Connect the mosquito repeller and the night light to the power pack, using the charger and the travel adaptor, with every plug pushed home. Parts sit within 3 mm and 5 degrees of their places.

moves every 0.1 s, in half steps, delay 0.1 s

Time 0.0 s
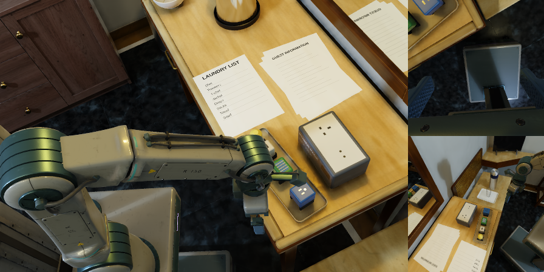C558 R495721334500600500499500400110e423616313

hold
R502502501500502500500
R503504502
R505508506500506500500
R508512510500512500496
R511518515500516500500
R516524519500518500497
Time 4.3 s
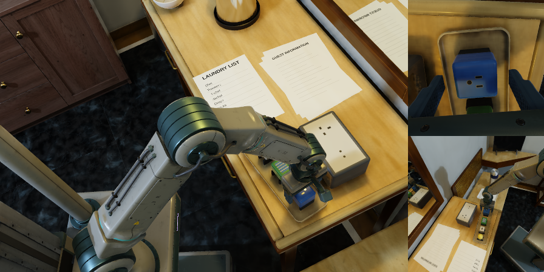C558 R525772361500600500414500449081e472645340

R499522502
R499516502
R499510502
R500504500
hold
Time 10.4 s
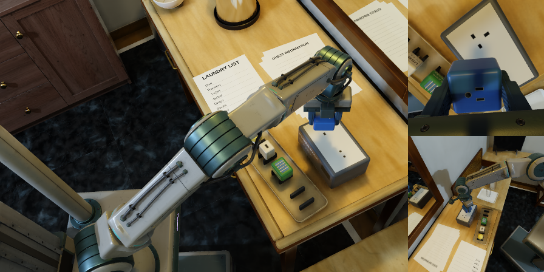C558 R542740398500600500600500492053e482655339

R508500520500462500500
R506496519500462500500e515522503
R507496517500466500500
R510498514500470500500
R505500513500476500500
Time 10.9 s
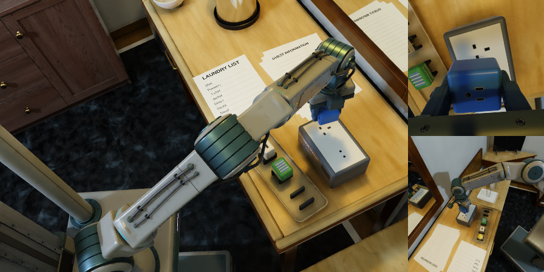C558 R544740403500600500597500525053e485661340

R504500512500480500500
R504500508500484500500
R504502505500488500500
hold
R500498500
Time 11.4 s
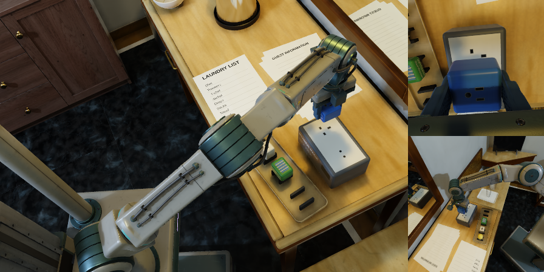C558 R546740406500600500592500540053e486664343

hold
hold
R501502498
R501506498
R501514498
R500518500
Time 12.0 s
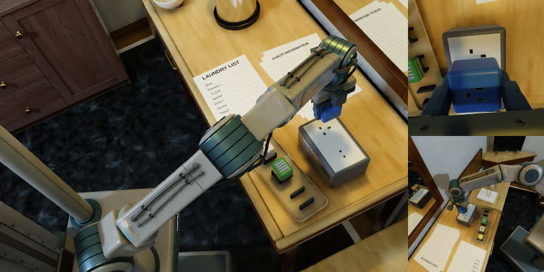C558 R546741406500600500592500540053e486664343

R500524500
R500526500
R499530497
R499530497501500498500
R499530497
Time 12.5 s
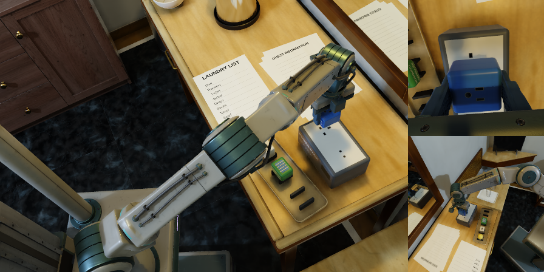C558 R546748405500600500592500540053e488667343

R501526498
R499524497
R498520499
R498514499
R500508500
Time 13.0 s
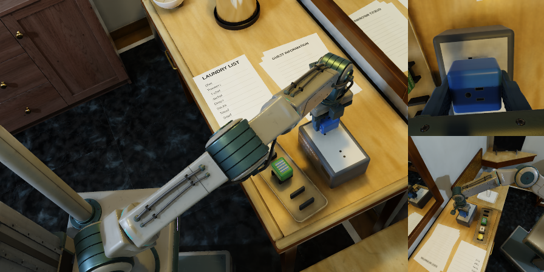C558 R546755405500600500592500540053e489668343

R500504500
hold
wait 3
R500500500
R501502503
hold
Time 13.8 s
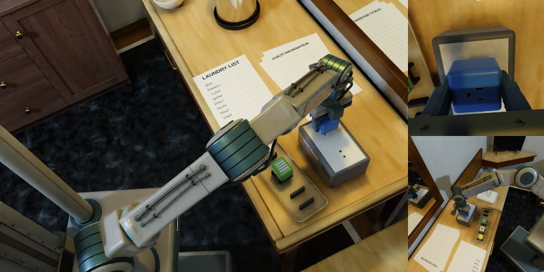C558 R546756405500600500592500540053e489669343

R499502502
R499502502
R500504500
R498504499
R499504497
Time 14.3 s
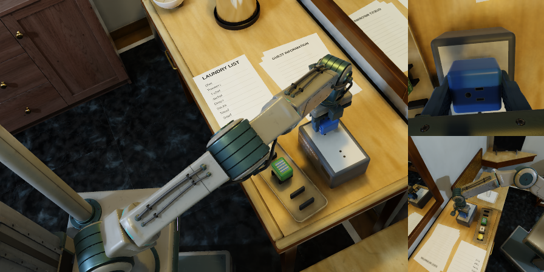C558 R546757406500600500592500540053e489670343

R501504498
hold
R500502500502498501500
hold
hold
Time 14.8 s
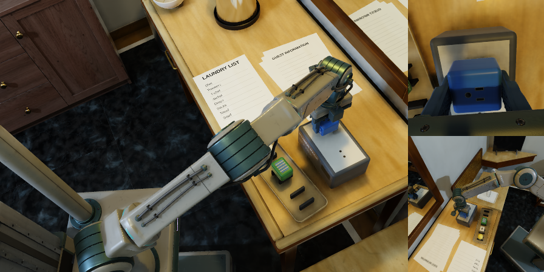C558 R546758405500600501591500541053e489670343

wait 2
R499504502
R499506502
R499508502
R500510500
R500514500
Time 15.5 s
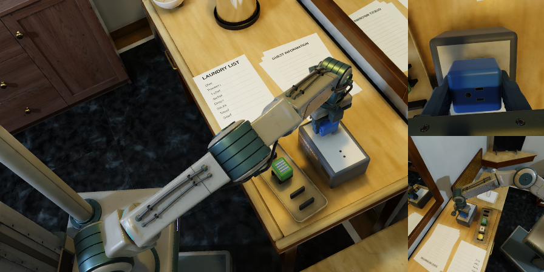C558 R546759405500600501591500541053e490670343

R499514502
R500516500
R500518500500500500500
R500518500
R499518502
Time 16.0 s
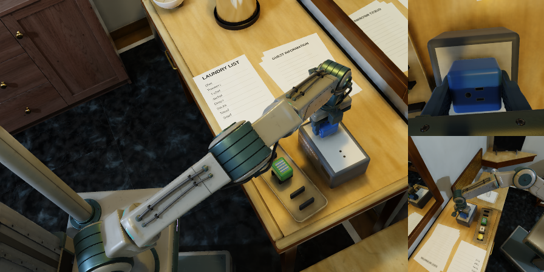C558 R546761405500600501591499540053e490671343

R501518503
R501518503
R499518502
R499518502
hold
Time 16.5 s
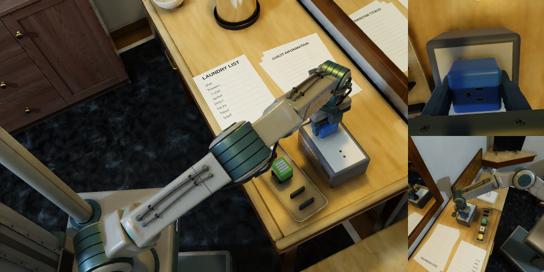C558 R546762405500600500592499540053e490672344

hold
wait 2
R499516502
R499518502
hold
R500518500
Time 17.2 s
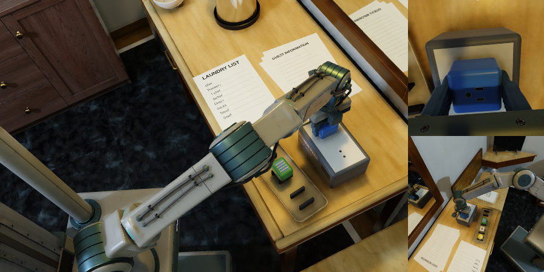C558 R546762405501600501592499540053e490672344

R500518500
R502520501
hold
hold
R502520501
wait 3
R502518501
R502514501
R500510500
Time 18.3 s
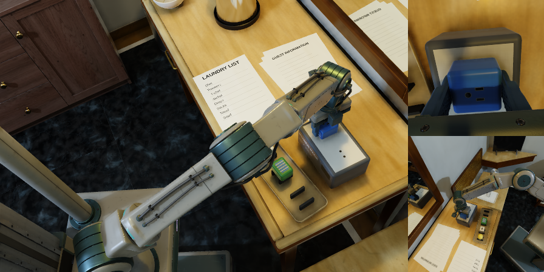C558 R546763405500600500592500540053e490673344

R500506500
R502502501
R502498501
R502496501
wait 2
R502498501
R503500499500500500521
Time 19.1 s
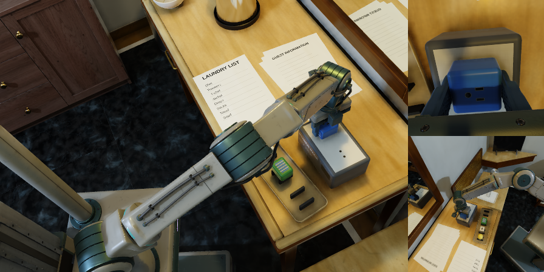C558 R546763405500600500592500540053e490672344

hold
R500502500
hold
hold
R500494500
R500486500
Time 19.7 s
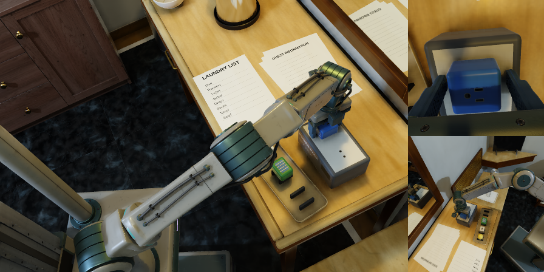C558 R546763405500600500592500540074e490673344

R499478497
R499472497
R501468498
R502466501
R502466501
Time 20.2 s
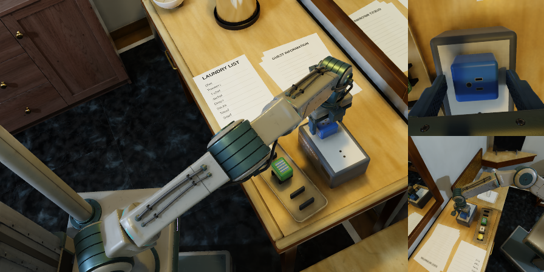C558 R546757405500600500591500540074e489670343

R500470500
R500478500
R500486500
hold
hold
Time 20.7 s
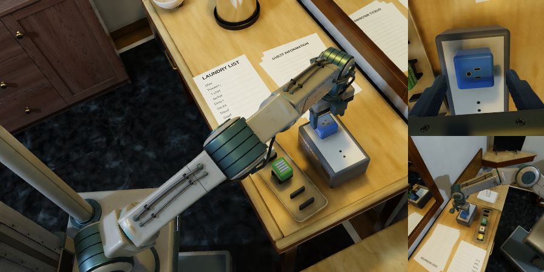C558 R546750405500600500591500540074e488667343

hold
R497500498
R490500493
R482500488
R475500480500498500497
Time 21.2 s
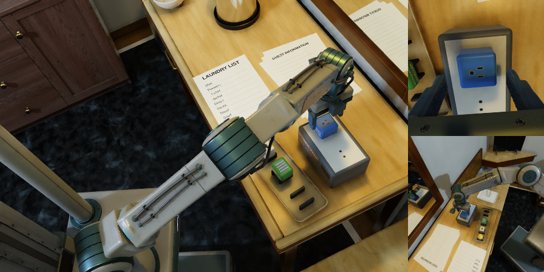C558 R545750404500600500592500540074e488666342

R468500476500496500500
R460500473500494500500
R451500469500494500500
R446500465500494500500
R447500461499496502500
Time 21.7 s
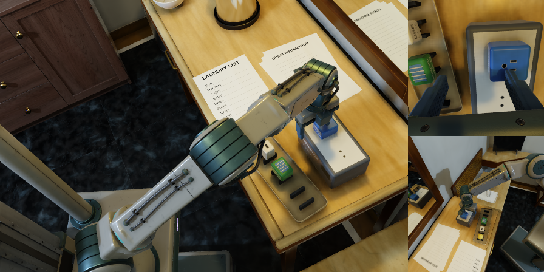C558 R534750397501600501590499544071e484656336

R448500459499496502497
R450502460499494502497
R451506466500494500500
R454514471502494501500
R459522474
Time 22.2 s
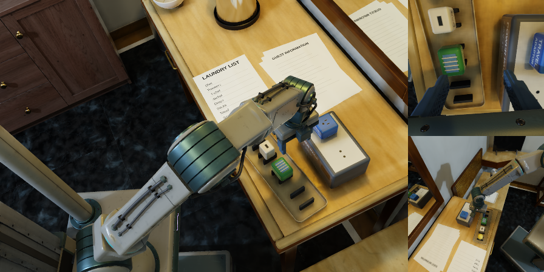C558 R521751388501600500588499548068e477645328

R467530477499496502500
R472540481
R480546486
R487550491500498500500
R493550495
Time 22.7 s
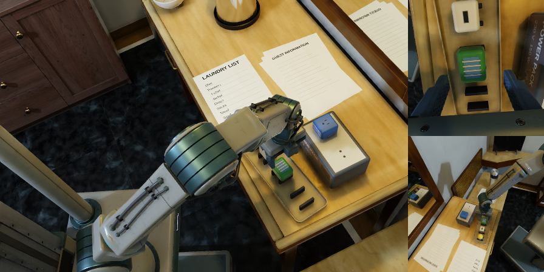C558 R513761383500600500586500551068e476644327

R497548498
R499544497
R501540498
R500536500
R500528500e514518505
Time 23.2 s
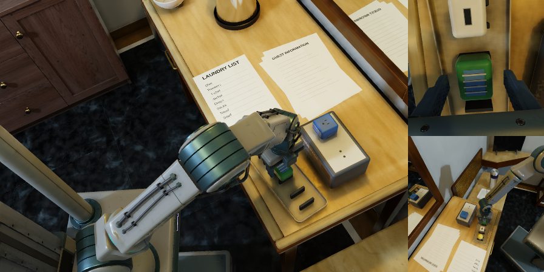C558 R513773382500600500586500551068e481650330

R498520499
R498512499
hold
hold
R500500500500500500460
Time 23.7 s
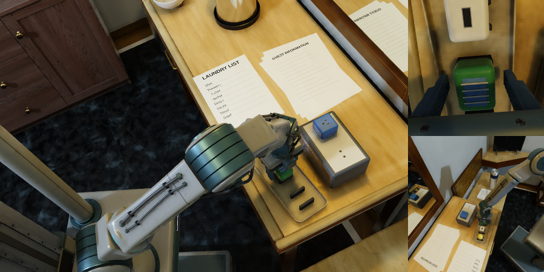C558 R513777382500600500586500551068e483653331

R500500500500500500460
R500500500500500500460
R500500500500500500490
R500500500500500500490
R500500500500500500490
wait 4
R500494500
R500488500
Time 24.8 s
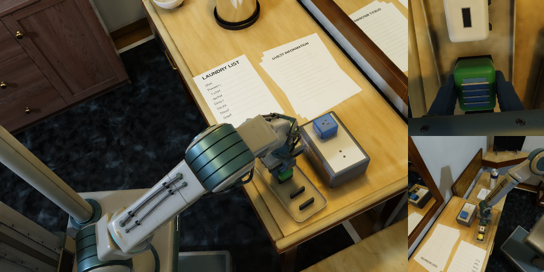C558 R513777382500600500586500551043e483653331

R500478500
R499470497
R498460499
R498452499
R504446501
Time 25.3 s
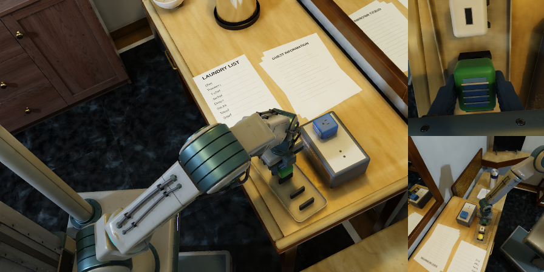C558 R513771382500600500586500551043e480649329

R514442500
R525438503500502500500
R531438504500504500500
R538442504500504500500
R547448503500504500500
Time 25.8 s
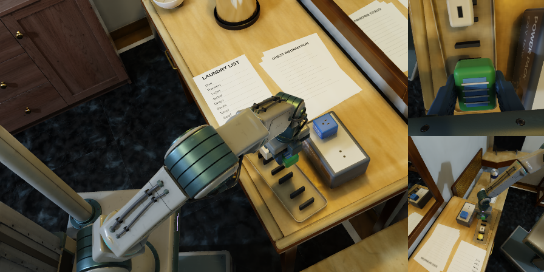C558 R517755383500600500587500550043e476644325

R557456503500504500500
R563464504500506500500
R565476504500506500500
R567484505500506500500
R567494505500506500500
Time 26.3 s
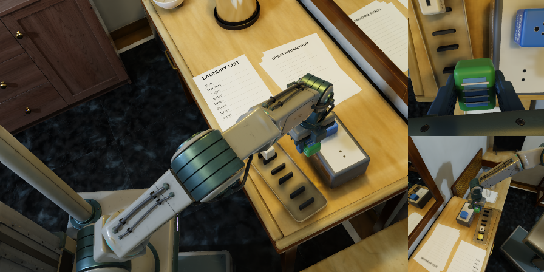C558 R532744384500600500589500546043e479647324

R564502505
R558502504500504500500
R551500504501504498500
R544498503501504498500
R534500504498504499500
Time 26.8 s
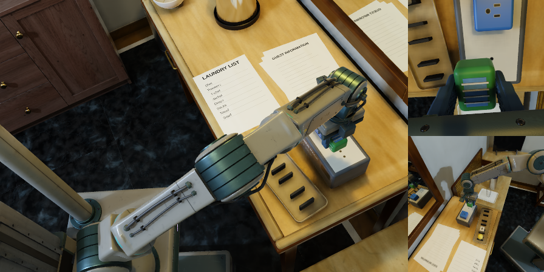C558 R548744385499600500591501542043e487657328

R525502503
R519500501
hold
R504500501
R500500500
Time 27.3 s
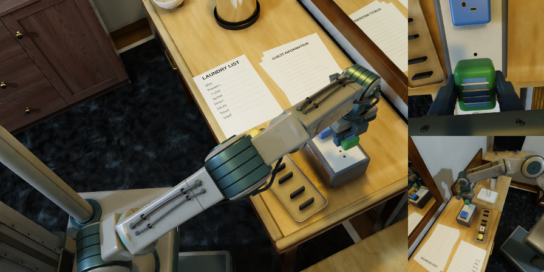C558 R555744385500600500591500540043e489662331

hold
hold
hold
R499502502
R499504502
R500510500
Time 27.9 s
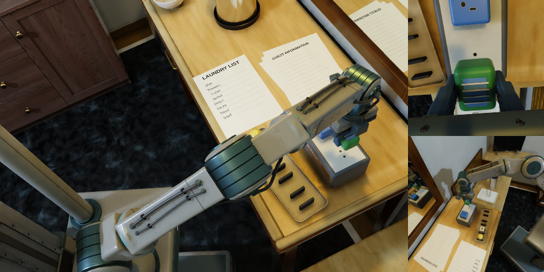C558 R555744385500600500591500540043e489662331

R498514499
R498520499
R500522500
R500522500
R498522499
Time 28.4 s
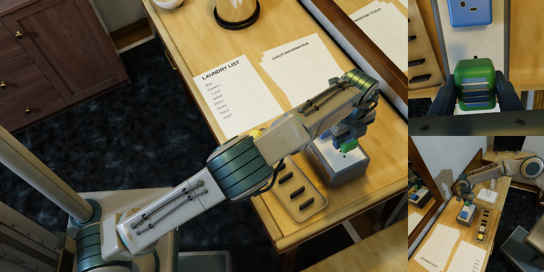C558 R554748385500600500591500540043e490664331

R498522499501502498500
R498524499
R498520499
R500516500
R500512500
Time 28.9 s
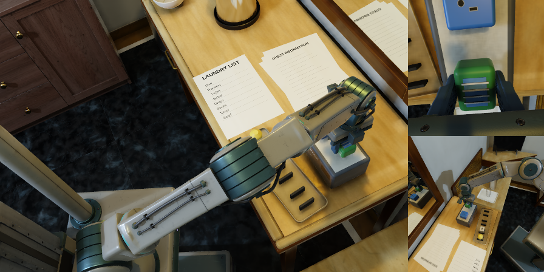C558 R554755385500600500592500540043e491665331

R501508498
hold
hold
hold
R500500500
R501502498
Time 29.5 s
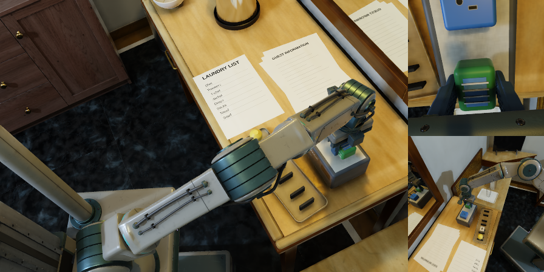C558 R554756385500600500592500540043e492666331

hold
R501502498
R500504500
R498504499
R498504499
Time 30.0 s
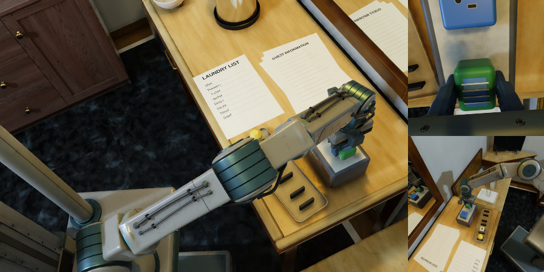C558 R554757385500600500592500540043e492667331

R500504500
R500504500
R500504500
R498502499
hold
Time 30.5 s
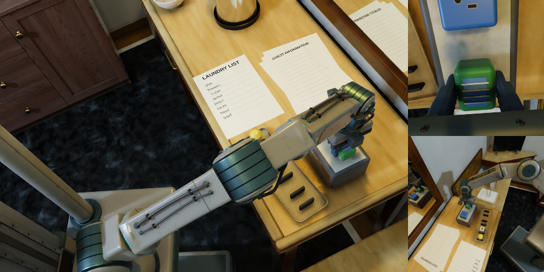C558 R554759385500600500592500540043e492667331

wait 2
R498502499
R498506499
R498508499
R498510499
R498512499
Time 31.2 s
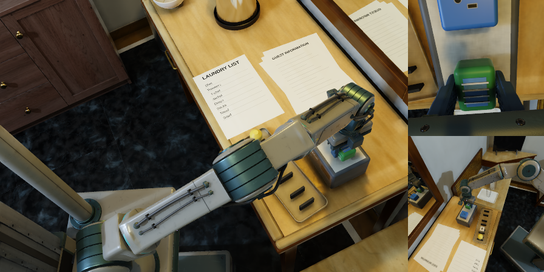C558 R554759385501600500592499540043e492667331

R498514499
R498514499
R498514499
R497516501
R497520501
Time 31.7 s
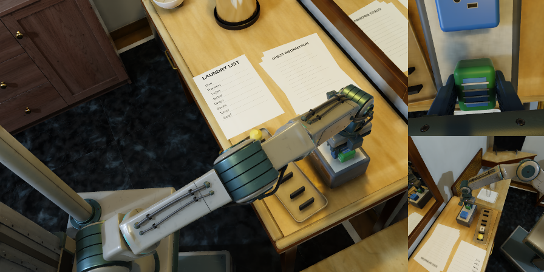C558 R554761385501600500592499540043e493668331

R497522501
R498524499501500503500
R498522499
R498518499
R498520499
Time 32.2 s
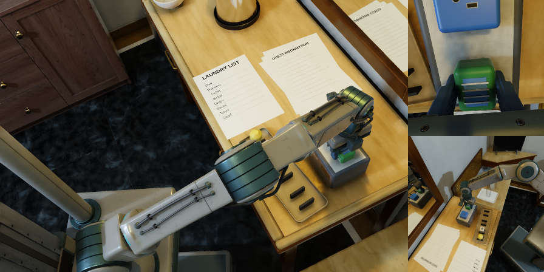C558 R554762385501600500592499540043e493669331

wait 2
R498518499
R498514499
R498512499
R498508499
R500502500
R500500500
R500498500
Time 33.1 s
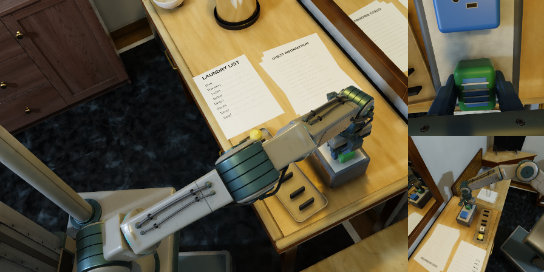C558 R554762385500600500592500540043e493669331

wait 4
R500496500
hold
hold
hold
R499498497500500500519
R499500497
hold
R500502500
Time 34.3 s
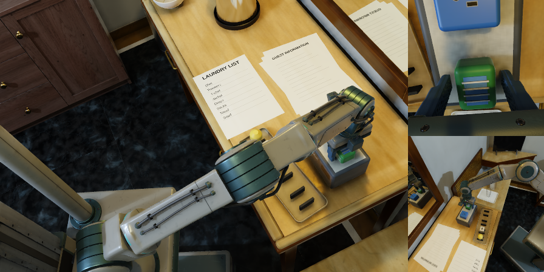C558 R555762385500600500592500540062e493669331

hold
R500496500
R500488500
R500480500
R498472499
